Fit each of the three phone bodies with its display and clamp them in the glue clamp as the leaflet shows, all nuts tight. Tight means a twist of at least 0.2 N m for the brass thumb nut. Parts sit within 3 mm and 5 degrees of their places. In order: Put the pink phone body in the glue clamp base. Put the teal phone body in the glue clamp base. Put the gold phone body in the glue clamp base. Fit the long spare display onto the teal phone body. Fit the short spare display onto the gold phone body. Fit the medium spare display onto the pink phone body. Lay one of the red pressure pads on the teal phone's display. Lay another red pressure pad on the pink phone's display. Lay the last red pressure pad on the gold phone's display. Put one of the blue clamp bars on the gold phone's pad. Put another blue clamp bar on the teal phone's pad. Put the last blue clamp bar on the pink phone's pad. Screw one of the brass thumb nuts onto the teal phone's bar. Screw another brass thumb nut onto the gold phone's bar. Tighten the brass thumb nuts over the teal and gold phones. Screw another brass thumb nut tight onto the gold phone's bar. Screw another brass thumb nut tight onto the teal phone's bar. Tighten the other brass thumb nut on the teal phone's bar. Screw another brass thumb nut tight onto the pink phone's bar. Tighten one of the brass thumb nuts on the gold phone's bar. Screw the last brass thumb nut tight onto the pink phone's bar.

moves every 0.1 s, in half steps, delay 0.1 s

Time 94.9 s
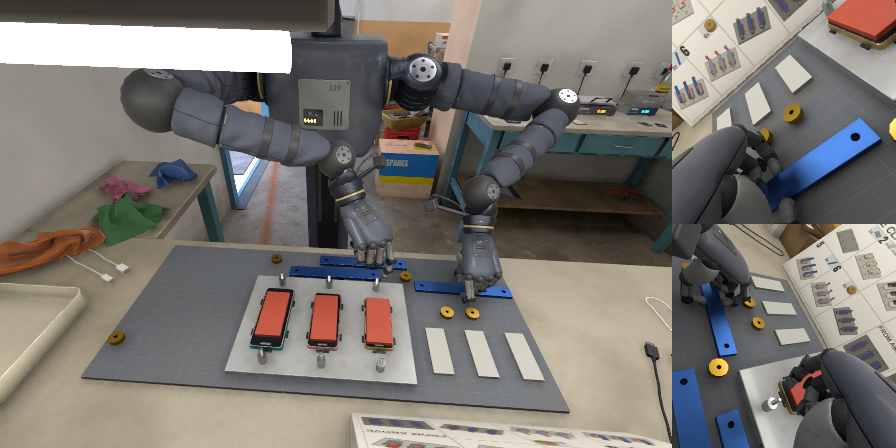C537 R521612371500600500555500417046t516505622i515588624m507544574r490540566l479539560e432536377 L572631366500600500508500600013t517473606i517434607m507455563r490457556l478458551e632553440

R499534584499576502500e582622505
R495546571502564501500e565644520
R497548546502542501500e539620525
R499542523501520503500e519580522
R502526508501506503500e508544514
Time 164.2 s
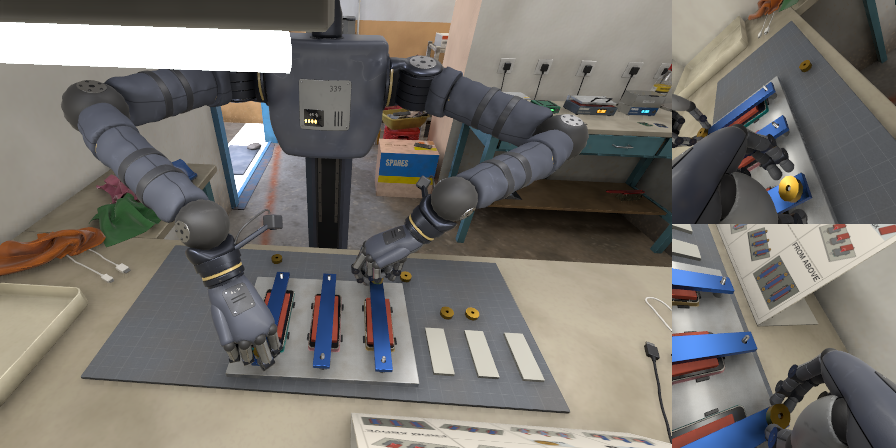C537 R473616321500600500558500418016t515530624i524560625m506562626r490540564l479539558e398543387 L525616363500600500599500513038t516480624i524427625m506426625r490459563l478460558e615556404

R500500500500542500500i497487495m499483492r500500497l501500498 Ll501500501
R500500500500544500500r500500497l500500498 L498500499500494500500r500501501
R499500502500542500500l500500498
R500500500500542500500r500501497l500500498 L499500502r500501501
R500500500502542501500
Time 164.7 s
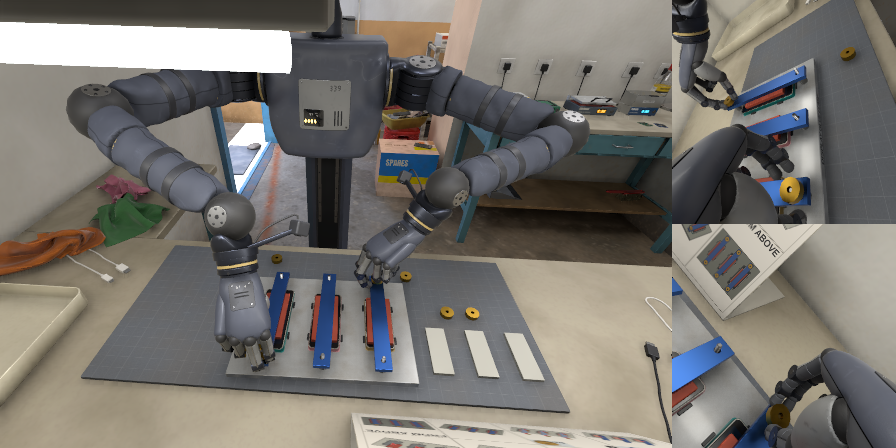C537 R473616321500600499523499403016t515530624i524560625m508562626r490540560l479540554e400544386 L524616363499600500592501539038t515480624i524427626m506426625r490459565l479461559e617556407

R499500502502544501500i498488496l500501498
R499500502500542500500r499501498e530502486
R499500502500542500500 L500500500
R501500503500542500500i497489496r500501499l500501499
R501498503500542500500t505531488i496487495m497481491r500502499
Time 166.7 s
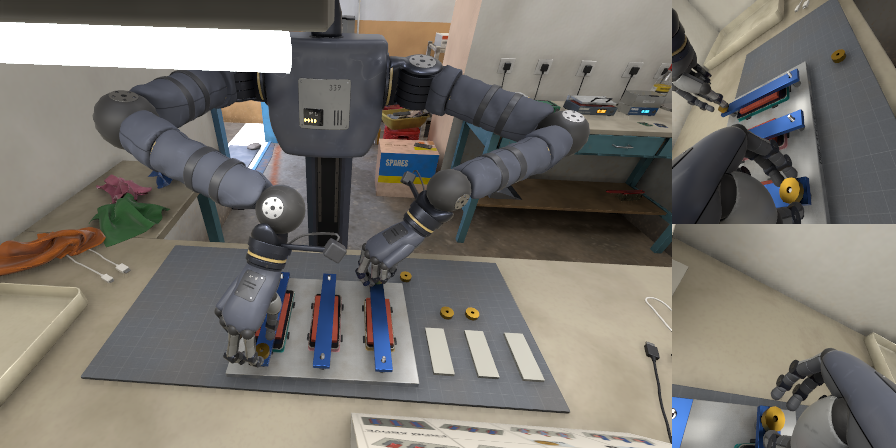C537 R473613321500600499456499410032t515522624i525570625m503569625r490542558l478541552e414544380 L524616363499600500596501529021t515472624i524436626m506436625r490460566l479461559e617556406

Ri499501500m502501500r500499504 L499500502500542500500t500494498i499505499m500503498
Rl500500503 L499500502500544500500t502480493i498513496m499509495r500499498l500500498
Rr500500502 L501500503500544500500t503469487i497519494m499514493r500500497
Rr500500502l500500502 L501500503500544500500t503467485i497520493m499515493l501500497
Rr500500502 L501500503501542498500t502466484i497520492r500500497
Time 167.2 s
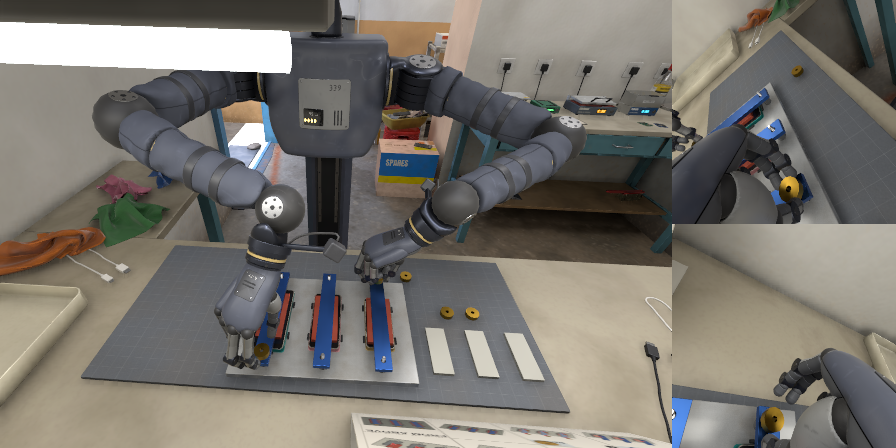C537 R473613321500600499456499410039t515520624i524573625m506574625r490540564l478539558e414544380 L524616363499600500600501492016t517468624i524436625m505439624r490459564l479461558e613558402

L501498503501542498500t500467484i497521492r500500497l501499498
Rr500500501 L500498504500544500500t498468485r500500497l500500498
L500498504500544500500r500500497l500500498
L501498506500544500500t495468484l500500498
L501498506498544499500t493468484r500499497l500499498
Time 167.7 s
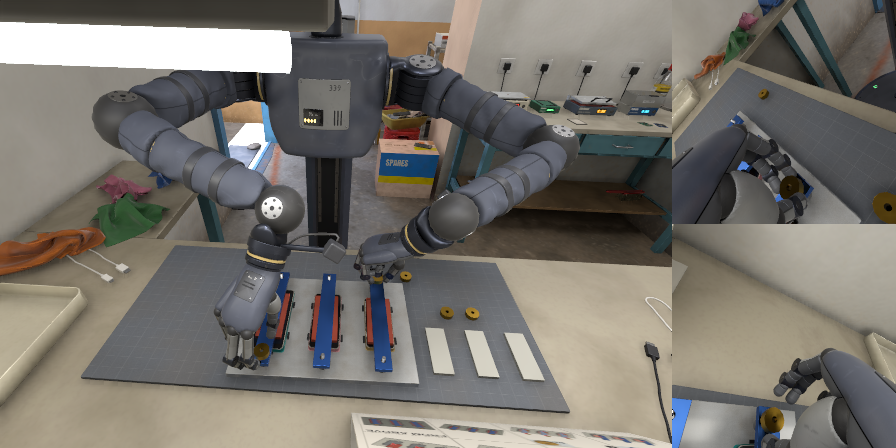C537 R473613321500600500456500410038t515520624i524573625m506574625r490540566l478539559e414544380 L524616362499600500589501455013t523467623i523436626m504442623r490460560l479460554e607560396

L502498508499544497500t490469485i498523491m502510495l500499498
R501496503 L502498508501546498500e469494474
L505498508501546498500t486469485r500499499l500499499
L506498509499546497500t484469484i495522491m501506496l500499499
L508498510499546497500t481469484r500499499
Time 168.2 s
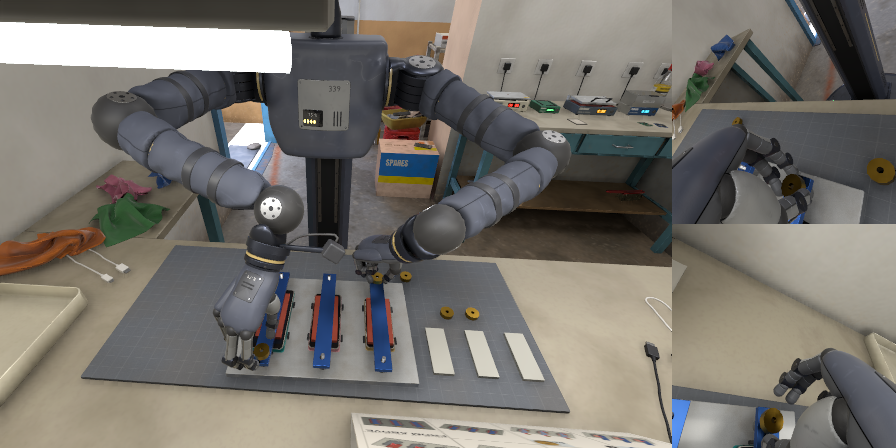C537 R472613320500600500456500410038t515520624i524573625m506574625r490540566l478539559e414545380 L523616362499600500566501425010t529466623i526435626m505446623r490459557l478459552e599560389

L508498510499536497500i495521492m501504497r500499499
L510498511t501467484m501507494r500498499
L515498507499506497500t513475489i496524492m500510495
Lt513485494
Lm498515493
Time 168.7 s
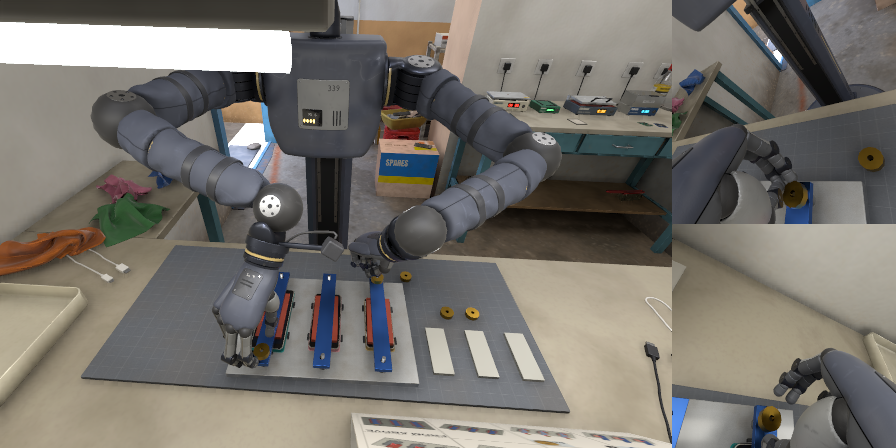C537 R472612321500600499456499410038t515520624i524573625m506574625r490540566l478539559e414544380 L523616364499600501547501412000t507447615i523443624m507443623r490457556l478458551e594561386

Lt512485493i497517493m497517492
R502502497 Lt512484492i497518492m497518491
R505504496 Li498519492m495519491
Li498519492
R502504497 L511504490t512484491m497520490
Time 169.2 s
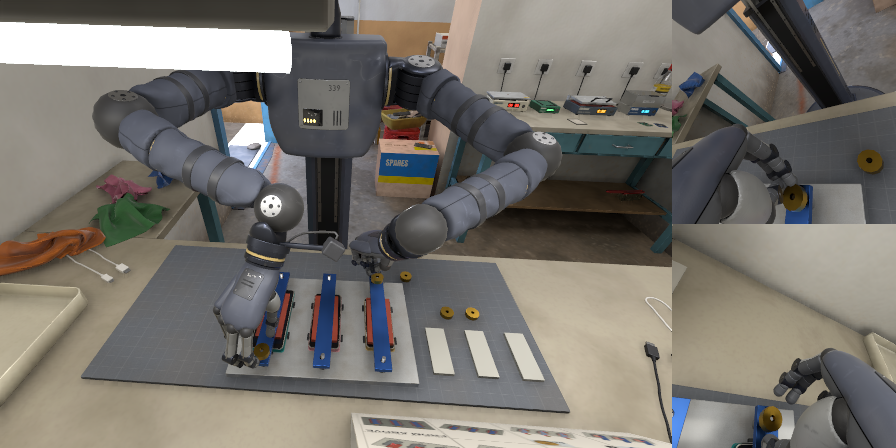C537 R472613321500600499456499410038t515520624i524573625m506574625r490540566l478539559e414545380 L523616364499600501546502411000t507446616i523444625m508442625r490457556l478458551e594560386

Lt512483491i497519492
hold
Lt513482490m500520489
R500502496 Lt512489495i503516493m500516491r500501501l500500501
L507504485497494498500t508508503i505501498m501501497r500503503
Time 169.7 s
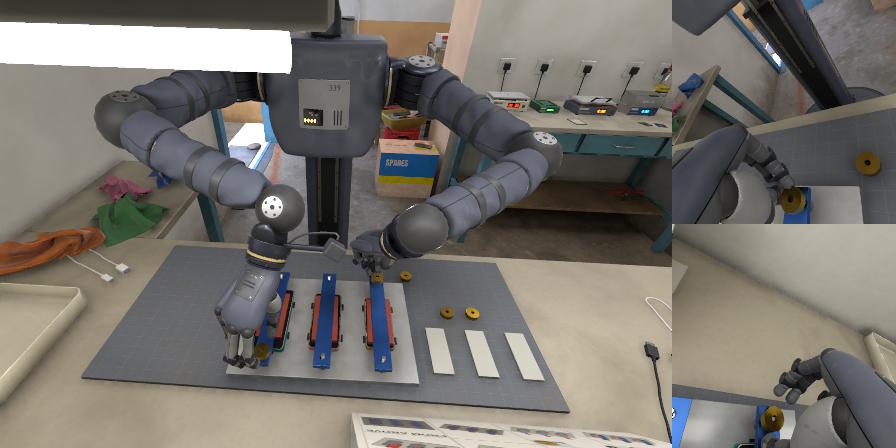C537 R473613321500600499456499410038t515520624i524573625m506574625r490540566l478539559e414545380 L524615365499600502546502411000t504446616i517444625m505443626r490457556l478458551e594560386

L507504485497478498500t507527507i503487500m502488499r500504507l501503505
L508506488498460499500t505534508i501487500m503486499r500501506l501502505
R504500498 L511506490498436499500t506541509i501483500m501489500r500500504e548496533
L514508490498416496500t507545509i501491501m501494501r500500502l500500502e562490544
L510514495499404497500t509541505i501496501r500500502l500500502
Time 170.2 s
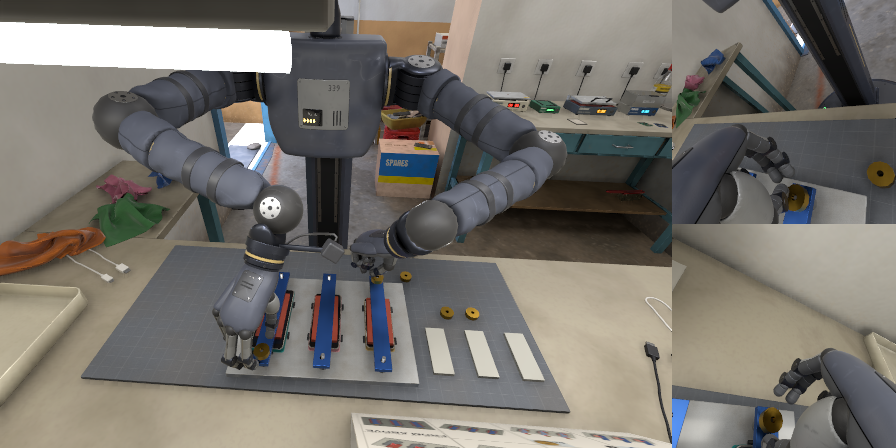C537 R472613320500600499456499410038t515520624i524573625m506574625r490540566l478539559e414545380 L523615364499600500567501426014t511458619i523430625m506429625r490460563l479460556e599560390

L507516497500402500500t507526502r500500502
L499500497499406502500t500496500i500501500r500500502l500500502
L497496501499410502500t496485501
R498498503 L496498502499430502500t496486500e530482531
L499500502499464502500
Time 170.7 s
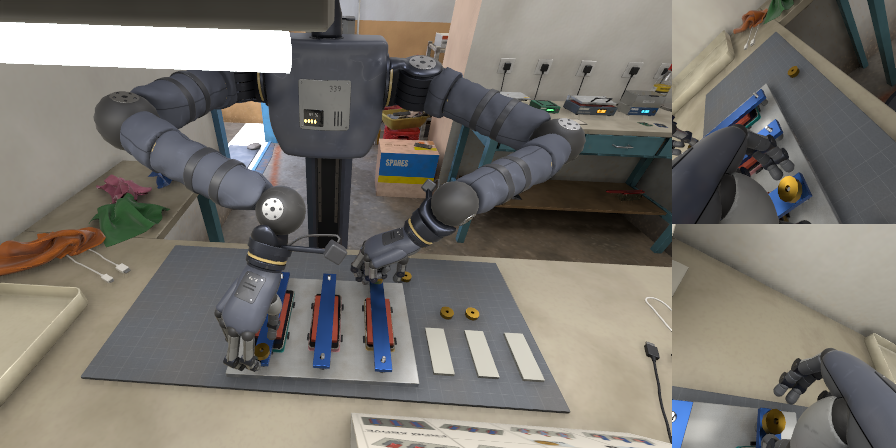C537 R473613320500600499456499410038t515520624i524573625m506574625r490540566l478539559e414545380 L524616363500600500600500501046t517487625i524426626m506426626r490460566l478461559e614558403

Ll501500500
R501502498 L501500498
Lt500499500
L500498500500502500500t500496500i500506500m500505500
L500500500t500495500
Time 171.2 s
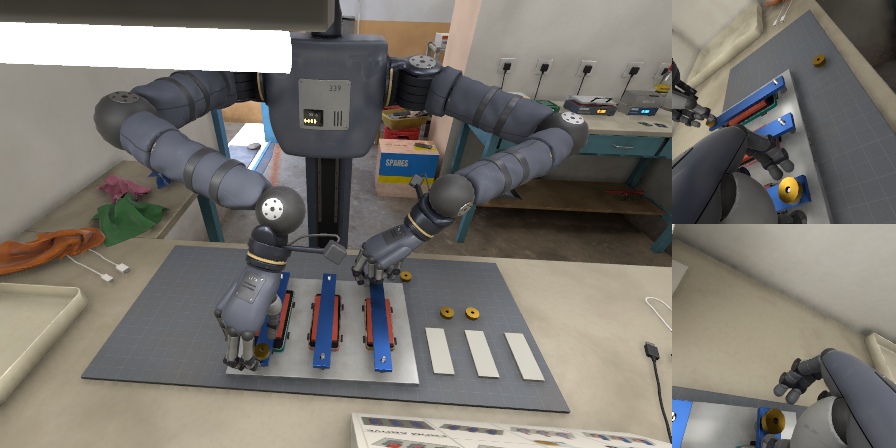C537 R473613320500600499456499410038t515520624i524573625m506574625r490540566l478539559e414545380 L524616363500600500599500517039t515480624i524426626m506426626r490460566l479461559e616556405

L500500500500504500500t500495500i500506500m500506500
L500500500500506500500t500496500i500506500m500506500
L500500500500506500500t500496500i500506500m500506500
L500500500500508500500t500496500i500506500m500506500
L500500500500516500500t500495500i500501500m500506500
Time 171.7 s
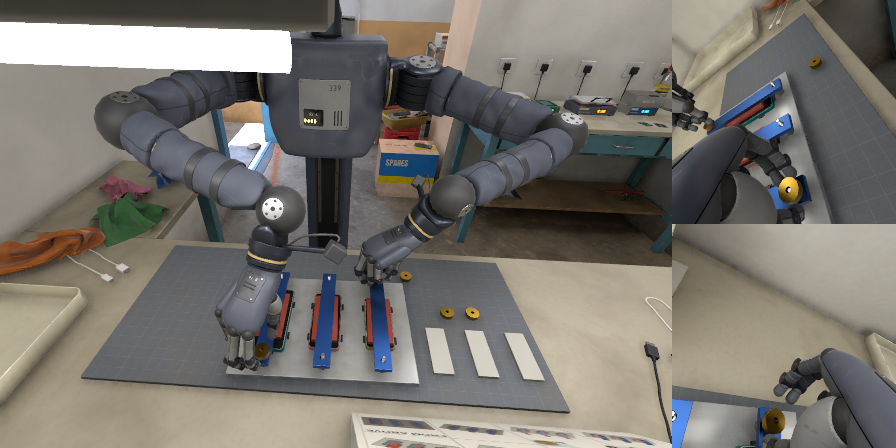C537 R473613320500600499456499410038t515520624i524573625m506574625r490540566l478539559e414545380 L524616363500600500599500513023t515474624i524435626m506436626r490460566l479461559e615557405

L502500501500528500500t500495500i500500499m500501499
R500500500 L502500501500536500500t500493498i499507498m500504498
L499500502500540500500t502480493i498516495m499511494r500500498l500500498
L499500502500540500500t502474489i497519494m499515493r500500497
L500500500500540500500t501473489l500500497
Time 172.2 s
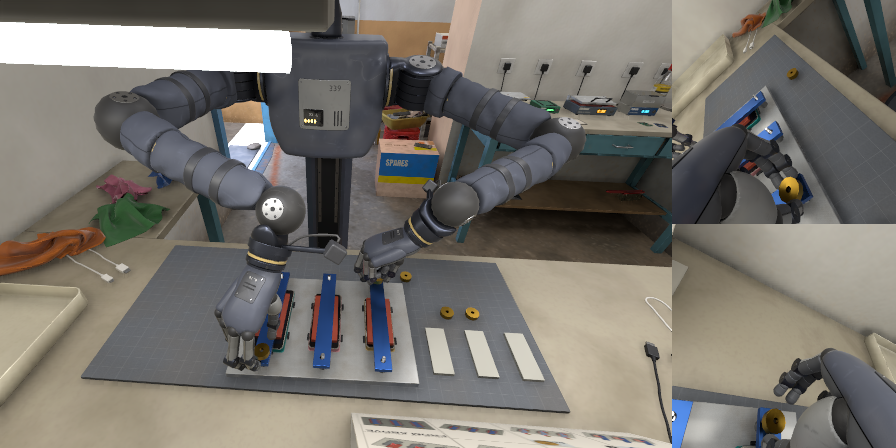C537 R473613320500600499456499410038t515520624i524573625m506574625r490540566l478539559e414545380 L524616363499600500599501488017t516470624i524437626m506439625r490460565l479461559e612558401

L502498501501542498500t500469487i497519493m500514494r500500497
L501498503501542498500t499467485i496521492m500515493r500500497l501499498
L501500503500540500500t498466484i496523491m501516492r500500497l501499498e474496474
L502500504500540500500t496466483m501514492r500500497l500499498
L502500504501542498500l500500498
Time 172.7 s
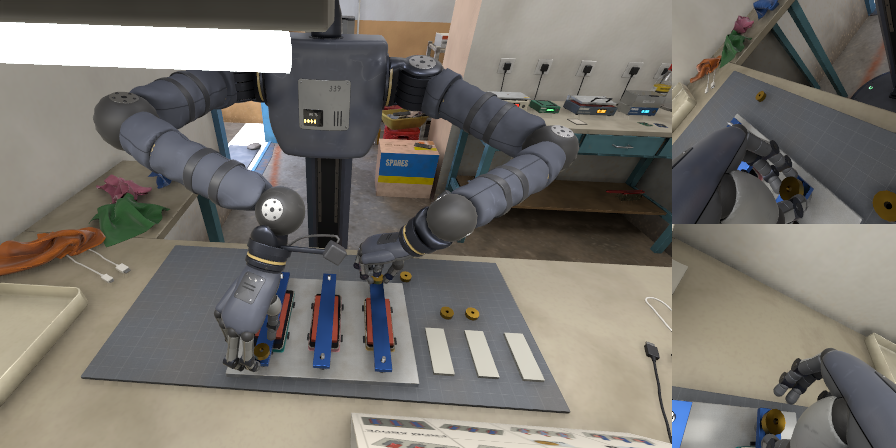C537 R473613320500600499456500410038t515520624i524573625m506574625r490540566l478539559e414545380 L524616362499600500588501453013t522468624i524437626m505442624r491460561l479460555e606559395

L505500508501542498500t491466483m500512493r499499497l500500498
L505500508498542499500
L507500507498544499500t487466483i493522491m500510494l500499498
L505498503498542499500
L503500499499542497500t487468484i494517492m499516492r500498499l500499499
